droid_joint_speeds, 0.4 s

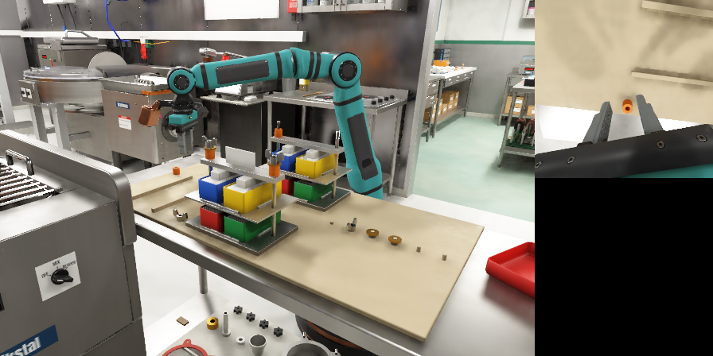R joints 54 12 86 0 83 33, 478 -582 109, -1 1 -100, 100 5 -1, 38. Base. Camera 1561 106 465, -88 -32 -34, -35 94 1

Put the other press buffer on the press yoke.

[0.06, 0.12, -0.01, 0.00, -0.14, -0.06, 0.65, 0.000, 0.000, 0.000]
